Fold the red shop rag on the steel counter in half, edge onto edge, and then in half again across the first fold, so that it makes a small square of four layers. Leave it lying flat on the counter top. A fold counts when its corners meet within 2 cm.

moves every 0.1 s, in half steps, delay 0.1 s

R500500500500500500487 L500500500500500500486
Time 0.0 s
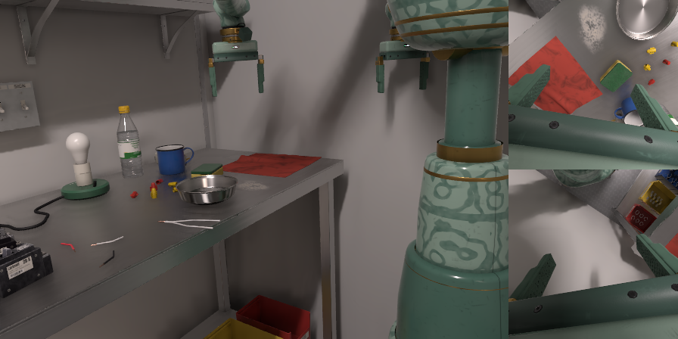C514 R599525542500600500401500484110e660478500 L490520527501600499401501485110e493452456

R505520494500510500500 L492494509506506499500
R513552482500524500482 L480486527516516500486
R519572474500532500500 L472482537523520498500
R519576471500534500487 L470480540524522496485
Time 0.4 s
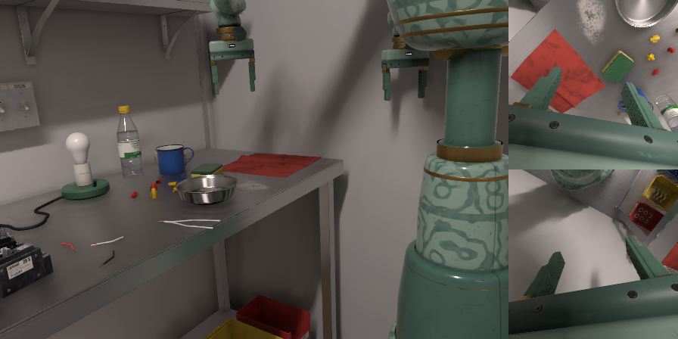C514 R601532539500600500400500496083e661479499 L487518531501600507400502493082e493452456

R517576473500534500500 L471480541524522499500
R519578474502534501486 L471480541524522499486
R519578474502534501500e517502488 L471480541525522498500
R517576473500536500487e509502492 L472480539525522498486
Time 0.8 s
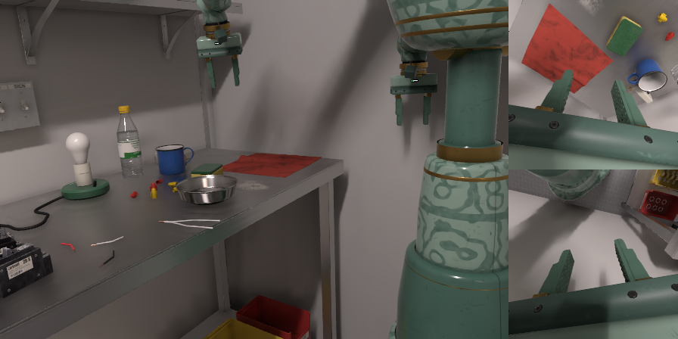C514 R605549534500600500402500522056e665480495 L481514539506597524401504510053e492452456

R517576473499536502500 L472480539523522498500
R519578471500534503487 L471478538523522498485
R519578474502534501500 L471478538524522499500
R519576474500534500500 L472480539525522498500
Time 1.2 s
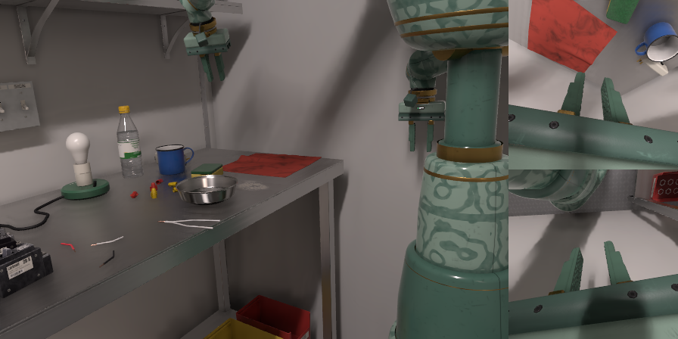C514 R609567528500600500411500546030e665480493 L475510548513591539404503527024e492452459

R514554480500526500500 L480484530520516498500
R506522492
R501502498 L499498502
hold
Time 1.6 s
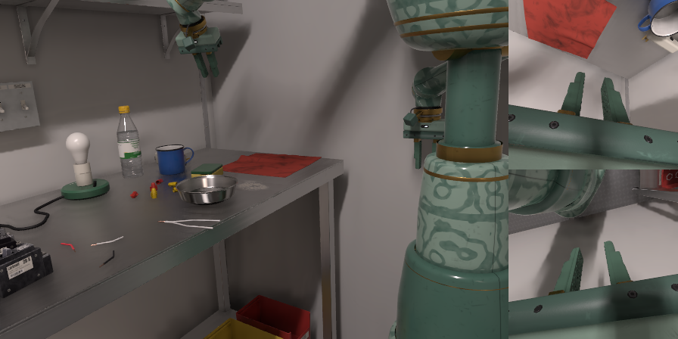C514 R611576525500600500419500559030e662480492 L471508553518586547407500536024e493453463

L501498498
R500502500 L501502498
R499512502e502510504 L500510500e496506499
R499522502e502522504 L500522500e490510500
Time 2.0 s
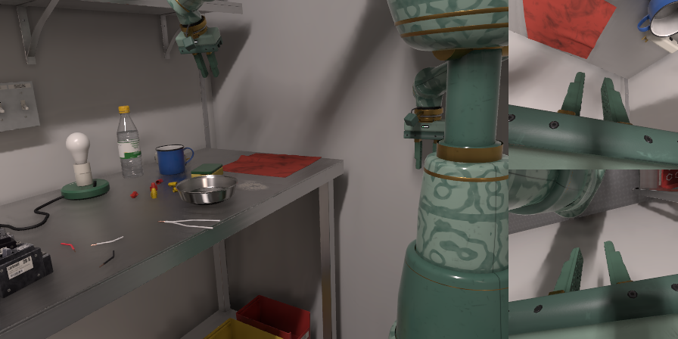C514 R611576525500600500419500559030e662480492 L471508553518586547407500536024e493453463

R501532498e503534500 L500532500e488518498
R500540497e500538500 L501540498e488526498
R501548498e496542502 L501548498e493532499
R500550500e495540503 L500550500e494534501
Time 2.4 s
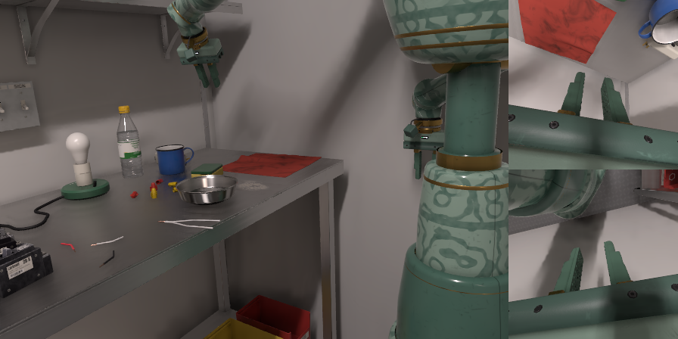C514 R611584525500600500419500559030e662486493 L471516553518586547407500536024e491457462

R500548500e496540505 L500546500e494534501
R500542500e499540502 L500542500e494534501
R500538500e503542500 L501538498e494532501
R500538500e503542500 L501538498e494534501
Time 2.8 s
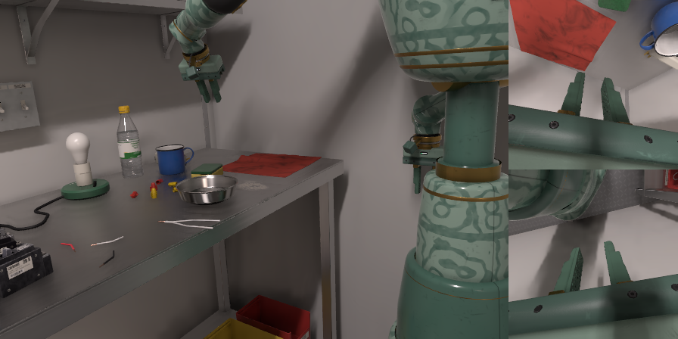C514 R611594525500600500419500559030e661495494 L471526553518586547407500536024e490465462

R500542500e500542500 L501542498e494534501
R500540500e501542498 L500540500e494534501
R500540500e503542500 L500540500e494536501
R503542500e503542500 L500540500e496536502
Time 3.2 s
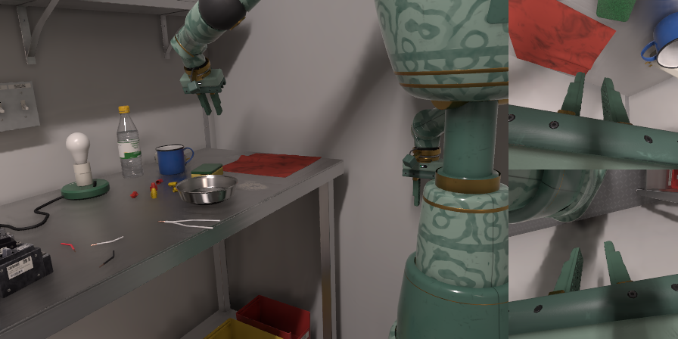C514 R611603525500600500419500559030e661504494 L471535553518586547407500536024e489472462

R503540500e501542498 L501538498e494534501
R500538500e501542498 L501538498e494534501
R500542500e500542500 L500544500e496536502
R500542500e502542501 L500542500e496536502
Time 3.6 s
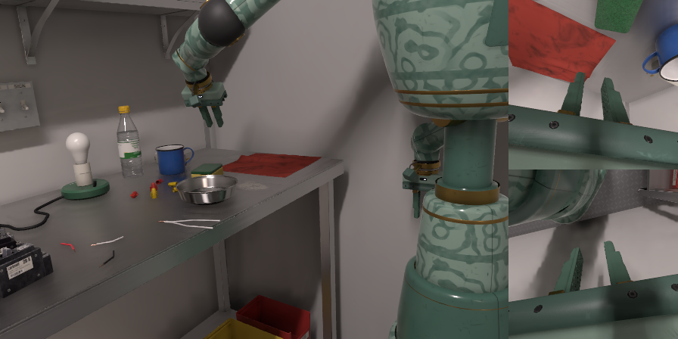C514 R611612525500600500419500559030e661513494 L471544553518586547407500536024e488480462

R500540500e503542500 L500538500e494534501
R500540500e501542498 L501540498e494534501
R501540498e501542498 L501540498e493534502
R500540500e503542500 L500538500e493532502
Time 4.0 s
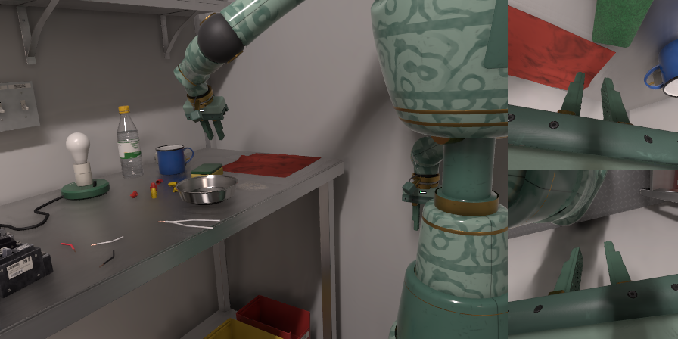C514 R611621525500600500419500559030e661522494 L471553553518586547407500536024e487487462

R500534500e507544498 L500534500e492528501
R500524500e511542493 L500526500e490522500
R500514500e507526495 L503512500e492508501
hold
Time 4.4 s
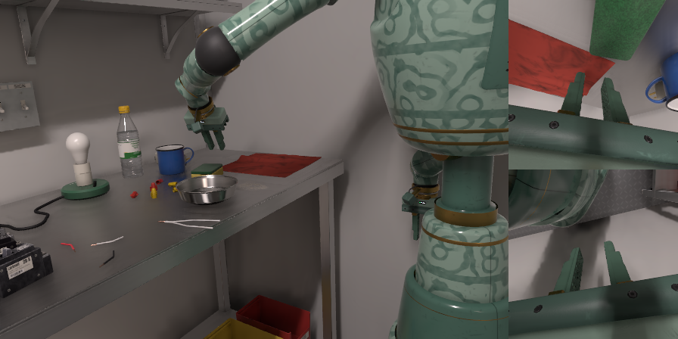C514 R611628525500600500419500559030e663532493 L471560553518586547407500536024e485493461

L500500500
L500502500
hold
hold
L494510532
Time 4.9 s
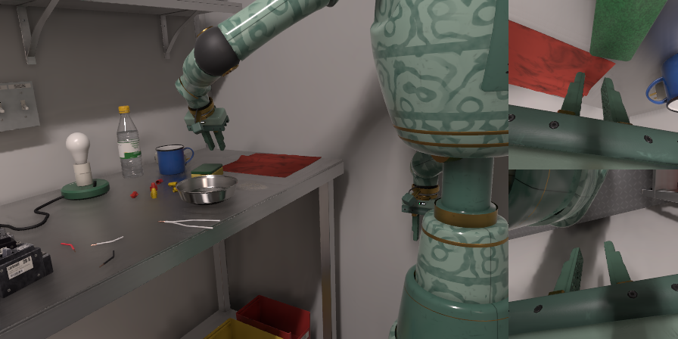C514 R611628525500600500419500559030e663533493 L471560553518586547407500536024e484493461

L489524564
L487536575
L489546566499500502500
L494550542
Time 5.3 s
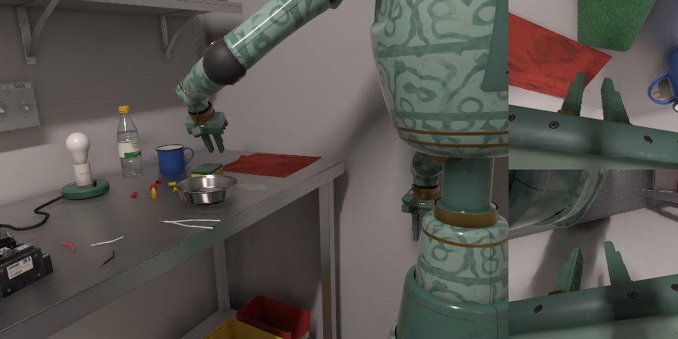C514 R611628525500600500419500559030e663533493 L469565564519586547407500536024e488500474

L497550519
L499544504
L500534500
L500520500
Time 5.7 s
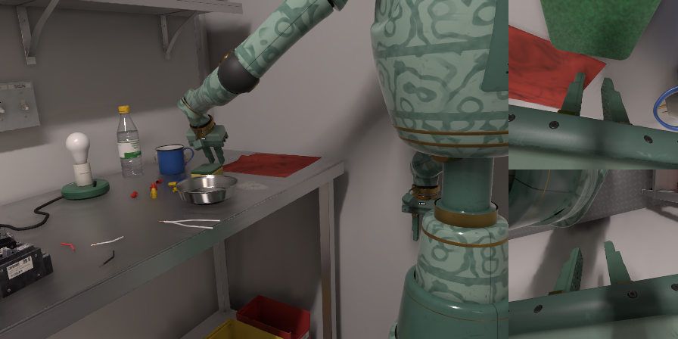C514 R611628525500600500419500559030e663533493 L469575570519587546407500537024e493504485

hold
hold
hold
L501504498
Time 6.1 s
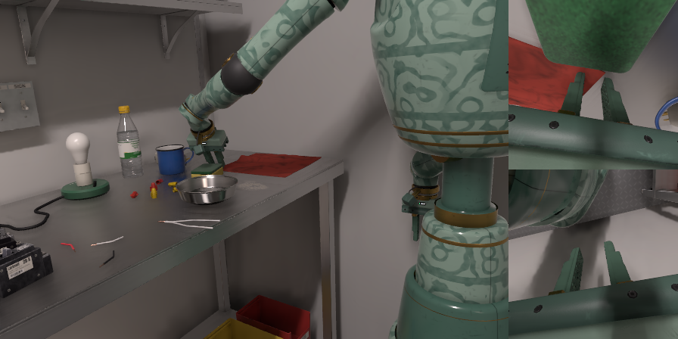C514 R611628525500600500419500559030e663533493 L469578570518587546407500537024e495505486

L500506500
L500504500
hold
hold
L504504498497500500494
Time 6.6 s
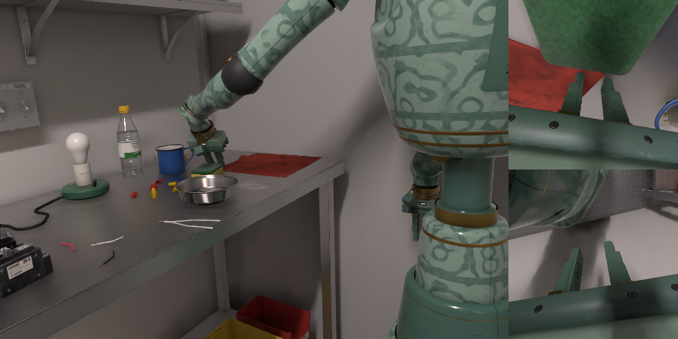C514 R611628525500600500419500559030e663533493 L469578570518587547407500536024e495505487

L505506497499500502488
L508506496500500500500
L508506496500500500496
L508506496
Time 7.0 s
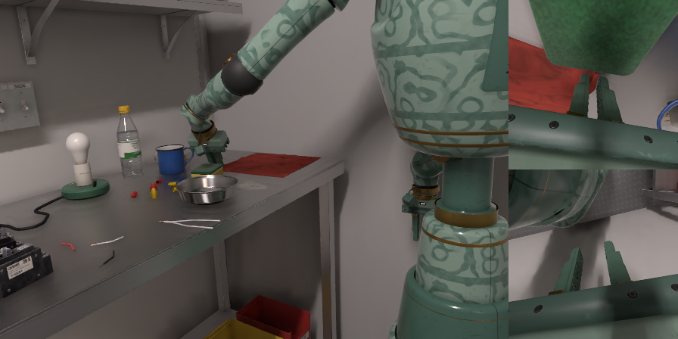C514 R611628525500600500419500559030e663533493 L470578570518587547407500536012e495506486

L508506496498500499495
L509506495
L508506496
L505506497
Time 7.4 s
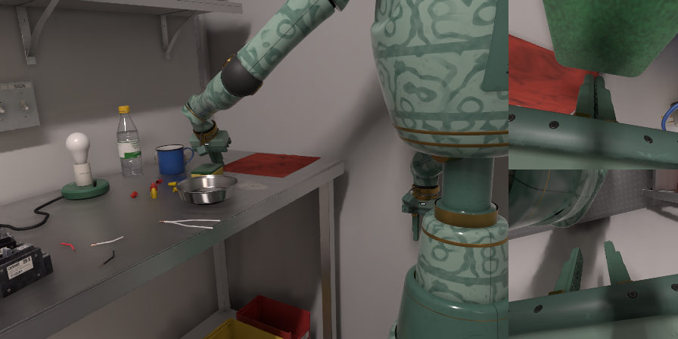C514 R611628525500600500419500559030e663533493 L471578569518587547407500536002e495506484

hold
hold
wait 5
L511470499
L523436504499502502500
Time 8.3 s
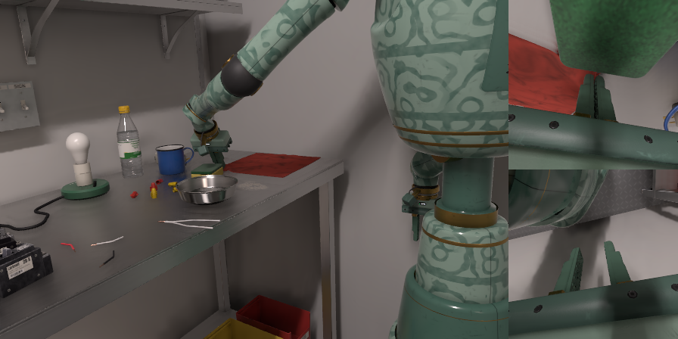C514 R611628525500600500419500559030e663533493 L472578569518587547407500536002e495506484

L535420505
L546424504
L560430500
L575440494
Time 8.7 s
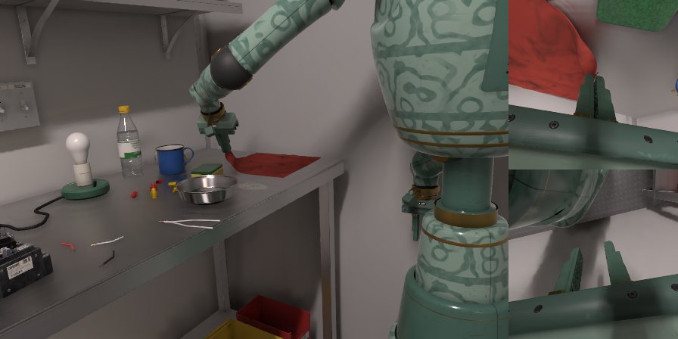C514 R611628525500600500419500559030e663533493 L478564570517587546407499536002e489501477

L586458491
L591476487
L594496487
L595514488
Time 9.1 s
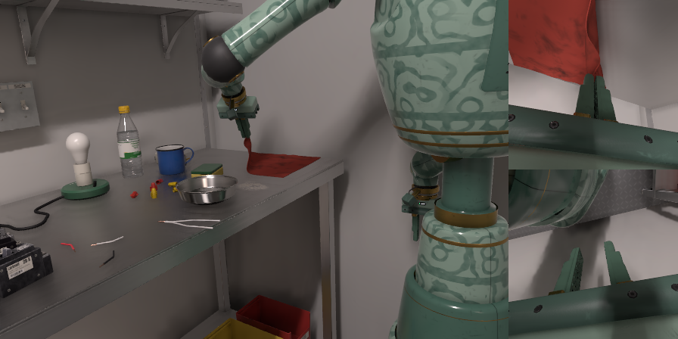C514 R611628525500600500419500559030e663533493 L495554568517587546407499536002e486497471

L591530490e528538495
L583540488e535546495
L574552483
L563556477
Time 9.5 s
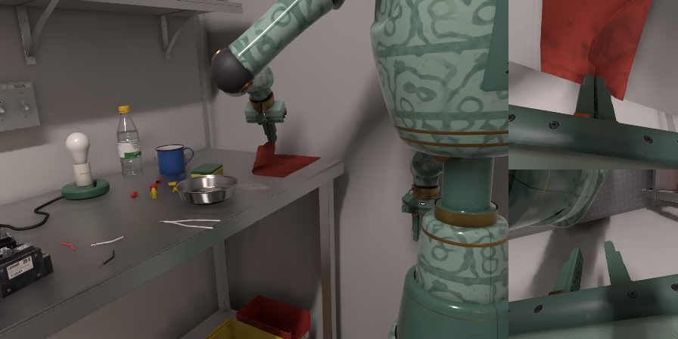C514 R611628525500600500419500559030e663532493 L514560566518587546407500536002e491504469

L540530458503500503500
L518496437505500507500
L504476426505502509500
L499472426507502511500
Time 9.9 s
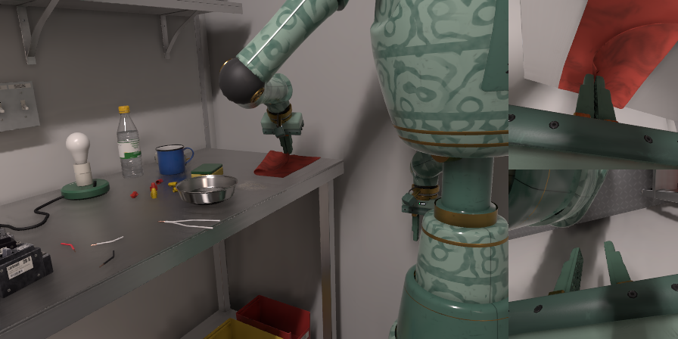C514 R611628525500600500419500559030e663533493 L523566557515586548407497536002e494507462

L490470434507500511500e484458432
L481470438508500512500e488456433
L486490439508502512500
L495516444507500511500
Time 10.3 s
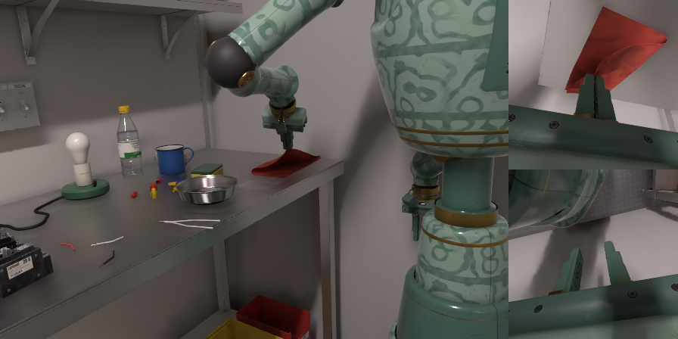C514 R611628525500600500419500559030e663532493 L521559542509585552408487536002e490498447

L502544457505500509500
L506560471503500505500
L506542487
hold
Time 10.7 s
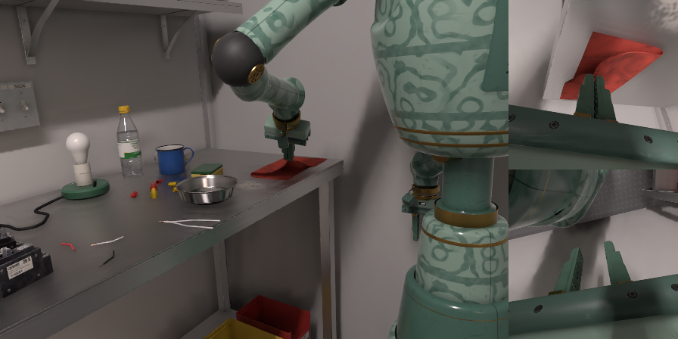C514 R611628525500600500419500559030e663533493 L521567532504583556409480535002e496499437

L500502500
hold
hold
L500498500
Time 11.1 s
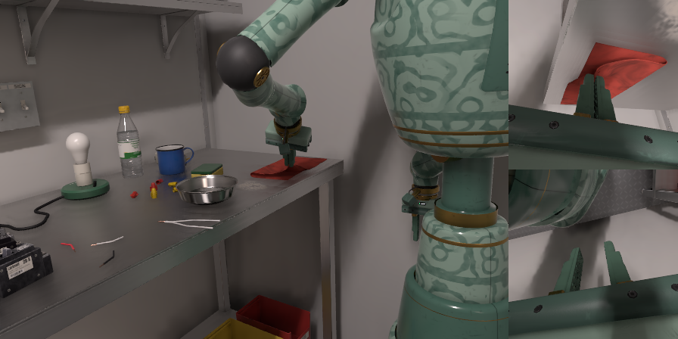C514 R611628525500600500419500559030e663533493 L521569532504583556409480535002e497500437

L498500499
L494514495498500499500
L491530492494500495500
L491534492494500492500
L489528494492500491500
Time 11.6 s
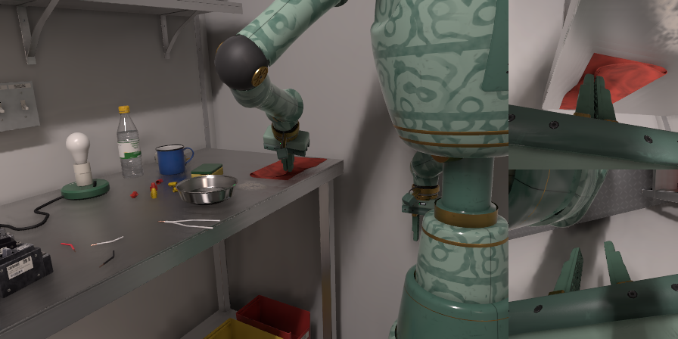C514 R611628525500600500419500559030e663533493 L520574531506584554408484536002e496500437

L486516498494500492500
L485506503497500495500
L485502506
L486500507
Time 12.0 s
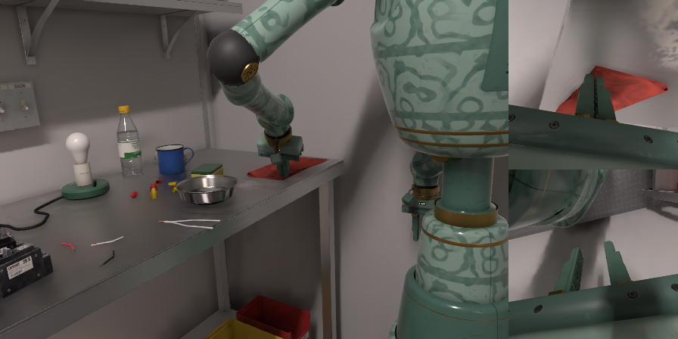C514 R611628525500600500419500559030e663533493 L517577531510586551407490536002e493497441

hold
hold
hold
L500496500501500498513
L500494500501500498522
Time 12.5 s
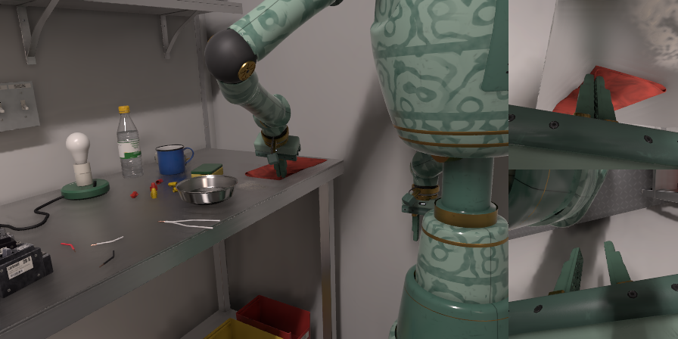C514 R611628525500600500419500559030e663533493 L516577531510586551407489536002e491497442

L500494500497500495500
L503494500493500489500
L505492497492500488500
L510490491492500491500
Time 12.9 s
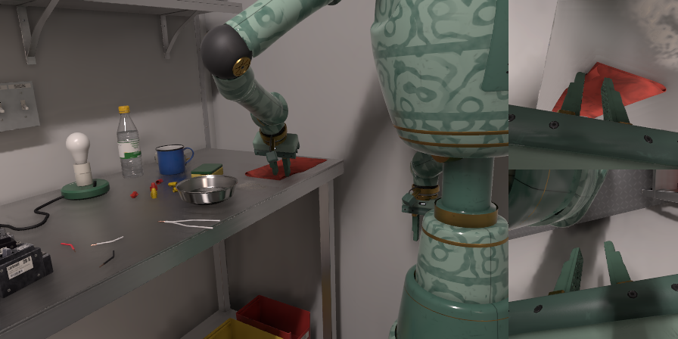C514 R611628525500600500419500559030e663533493 L516576531514586549407494536024e489494444

L516496487497500495500
L519506487
L517514488
L515516492
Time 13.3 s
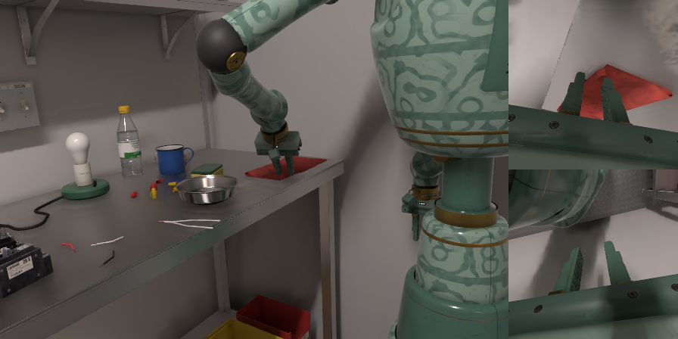C514 R611628525500600500419500559030e663533493 L519575529518587546407500536024e488492444

L509514495
L504508495
L501498496498500499500
L501484498496498499503
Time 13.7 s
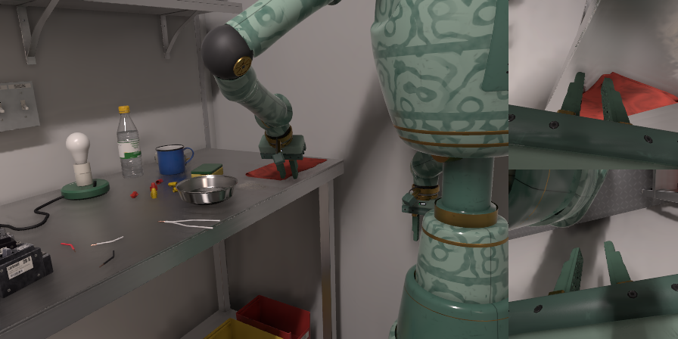C514 R611628525500600500419500559030e663533493 L521577528518586547407499536024e490495443

L499464502494486498500
L499450502490472497500
L500462500485466496500
L497480500485466496500
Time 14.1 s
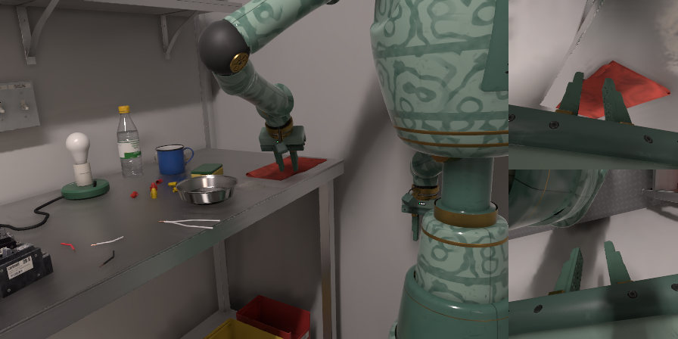C514 R611628525500600500419500559030e663533493 L521571528514588545404502526027e489493442

L496490502485466496500
L496490502485466496500
L496490502485466496500
L497490500485466496500
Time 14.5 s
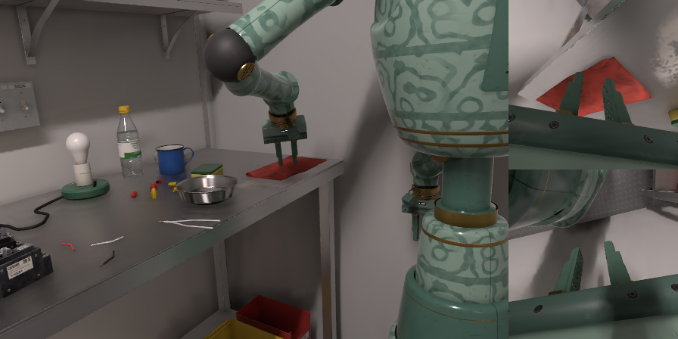C514 R611628525500600500419500559030e663533493 L520567528507593537400507500027e491497443

L497490500485466496500
L497490500485466496500e512522517
L498490499485466496500e510522519
L497490497486466498500
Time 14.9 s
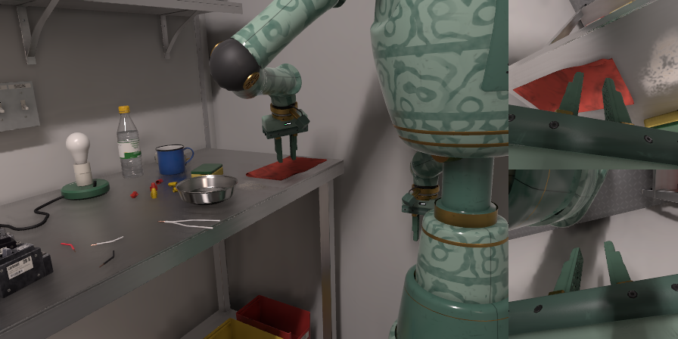C514 R611628525500600500419500559030e663532493 L519565528502596528404509474027e493501446

L497490497484466497500
L497488500485466496500
L497490500485466496500
L498490499485466496503
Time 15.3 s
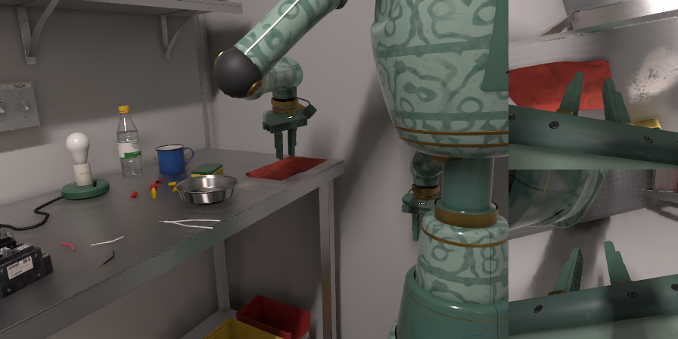C514 R611628525500600500419500559030e663533493 L519563528498598517414508449027e494504451

L498490499485466496500
L498488499485466496500
L498488499485466496500
L498490499487468497500
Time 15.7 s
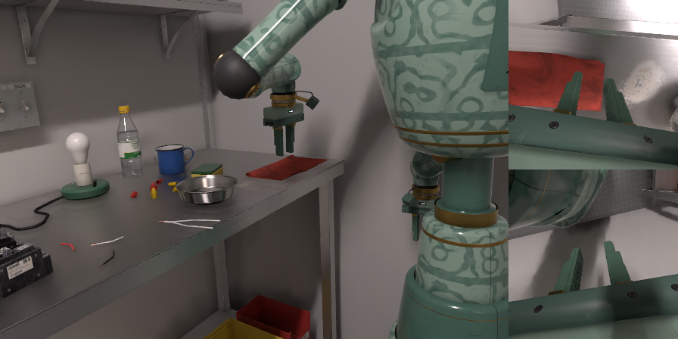C514 R611628525500600500419500559030e663533493 L518561528499600506430503428030e493505457

L501494498491480498500
hold
L500498500
Le504506498
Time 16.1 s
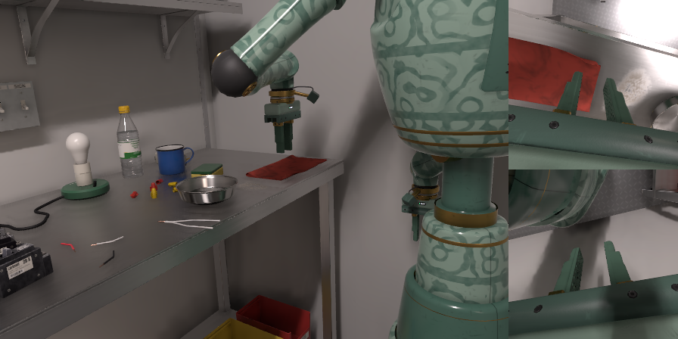C514 R611628525500600500419500559030e663533493 L518559528500600499442499418030e492504461

hold
hold
L488522505509500510500
L477544509519498524500
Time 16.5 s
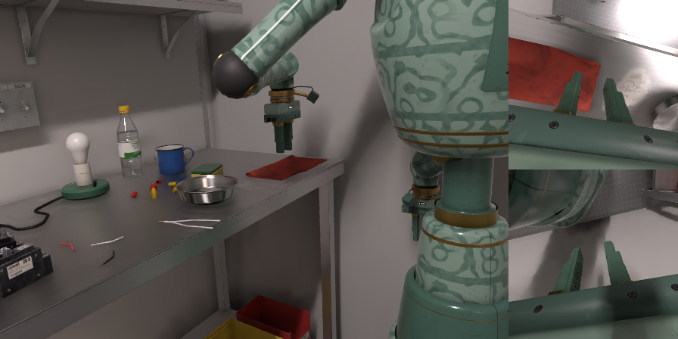C514 R611628525500600500419500559030e663533493 L518559528500600499442499419030e492505461

L475550508523498529500
L478548508524498528500
L484546507522500524500
L492544504516500518500
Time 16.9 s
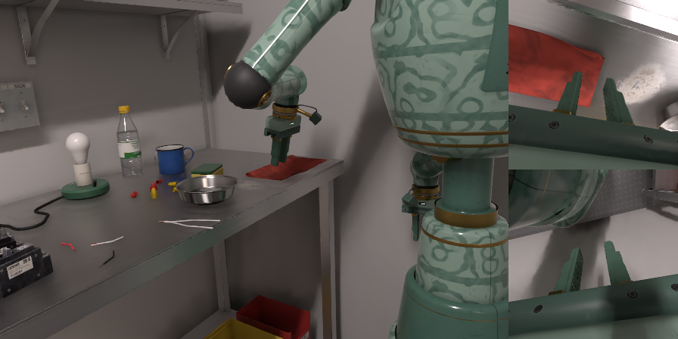C514 R611628525500600500419500559030e663533493 L513569530482597514443501418030e498510455

L497540503509500510500
L500534500
L500520500502500501500
hold
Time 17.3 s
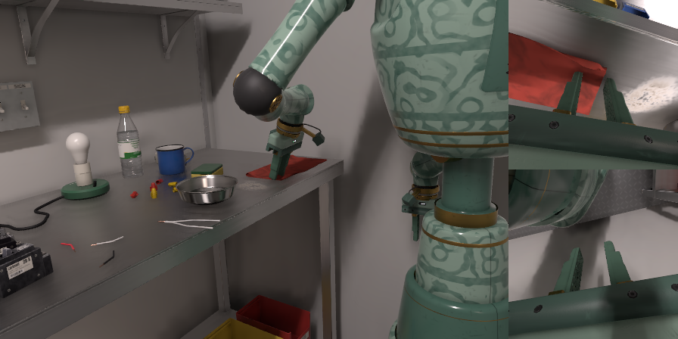C514 R611628525500600500419500559030e663533493 L512578531474594521443502418030e502513452

hold
hold
hold
hold
L503508500497500500494
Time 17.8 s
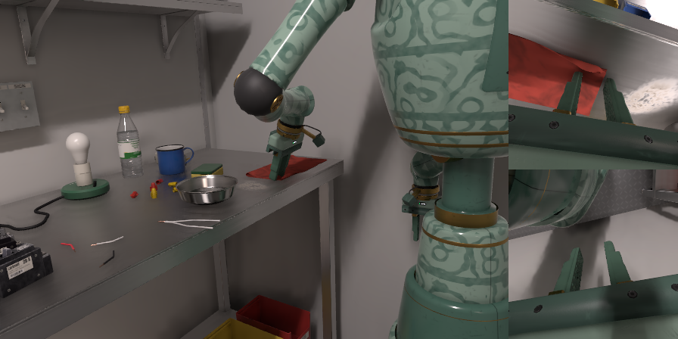C514 R611628525500600500419500559030e663533493 L512578531473594522443503418030e502513452

L503508503497500500488
L505508504
L505508504498500499494
L505508504
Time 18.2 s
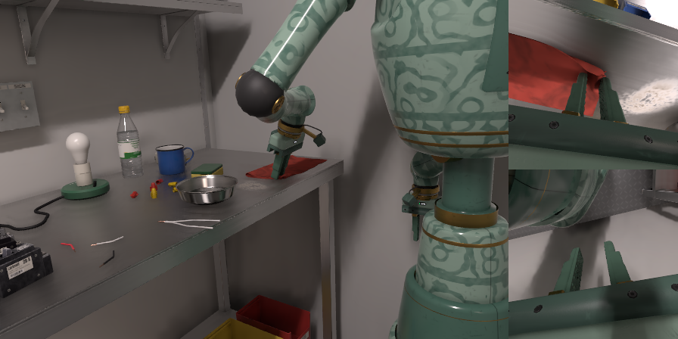C514 R611628525500600500419500559030e663533493 L513578532473594521443503418012e503514453

L505508504500500500496
L505508504
L503508505
L505508507
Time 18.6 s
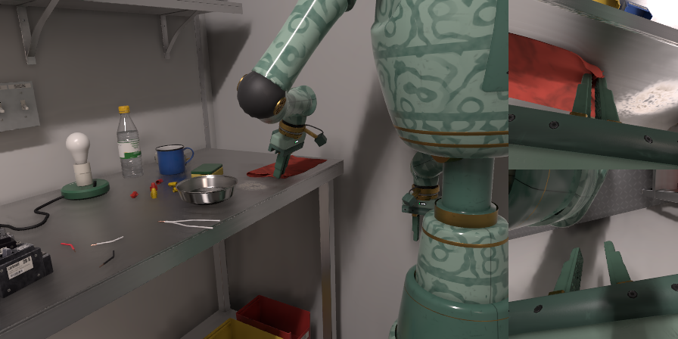C514 R611628525500600500419500559030e663533493 L513578532473594522443503418007e504515453

L505508507
hold
hold
hold
L500484510497500500500
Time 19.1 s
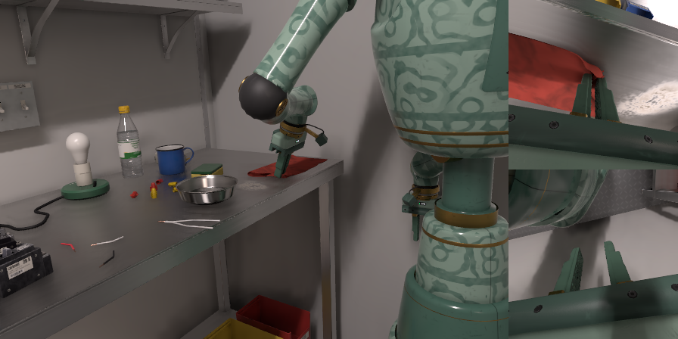C514 R611628525500600500419500559030e663533493 L514578534473594522443503418007e505516454

L496460520496500502500
L493448530496500502495
L495448535496500502500
L494444545
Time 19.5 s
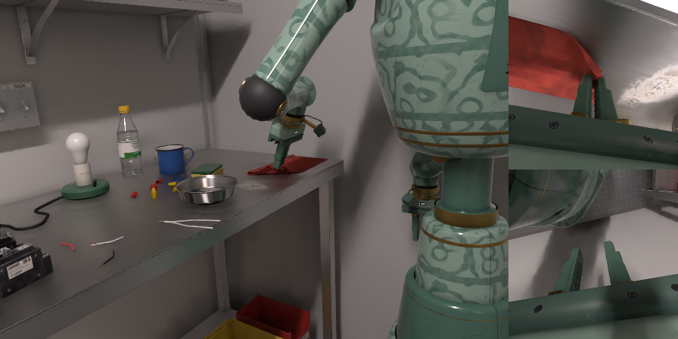C514 R611628525500600500419500559030e663533493 L513571537472594520443500418004e505517458

L491444555
L489456566
L488470574
L495488579e513500576
